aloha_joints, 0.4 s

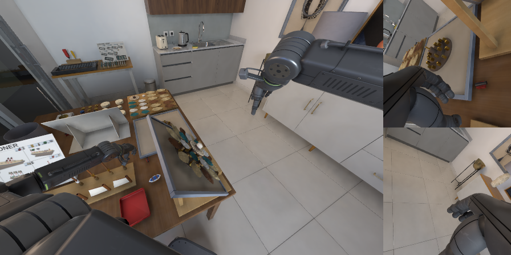R joints 112 25 -94 94 76 -81 71, 567 -40 1260, 0 0 -100, 100 0 0, 81, tips 13 -10 103, 18 89 104, 3 89 105, -11 90 102, -24 88 86. L joints -33 67 8 102 39 -36 20, 393 502 890, -2 20 -98, -100 1 2, 25, tips 12 -21 104, 20 -58 106, 6 -58 105, -8 -33 55, -18 -33 50. Torso joints 840. Base. Camera 130 31 1514, 67 26 -69, 35 -94 0
[-0.584, 1.175, 0.131, 1.784, 0.689, -0.628, 0.349, 0.31, 0.012, -0.021, 0.104, 0.020, -0.058, 0.106, 0.006, -0.058, 0.105, -0.008, -0.033, 0.055, -0.018, -0.033, 0.050, 1.958, 0.441, -1.642, 1.647, 1.320, -1.411, 1.235, 1.00, 0.013, -0.010, 0.103, 0.018, 0.089, 0.104, 0.003, 0.089, 0.105, -0.011, 0.090, 0.102, -0.024, 0.088, 0.086, 0.840, 0.000, 0.000, 0.000]

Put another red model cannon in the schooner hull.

[0.042, 1.142, -0.446, 1.376, 1.262, -0.504, -0.491, 0.31, 0.012, -0.021, 0.104, 0.020, -0.057, 0.105, 0.006, -0.058, 0.105, -0.008, -0.033, 0.055, -0.018, -0.033, 0.050, 1.959, 0.442, -1.642, 1.649, 1.321, -1.412, 1.235, 1.00, 0.013, -0.010, 0.103, 0.018, 0.089, 0.104, 0.003, 0.089, 0.105, -0.011, 0.090, 0.102, -0.024, 0.088, 0.086, 0.840, 0.000, 0.000, 0.000]
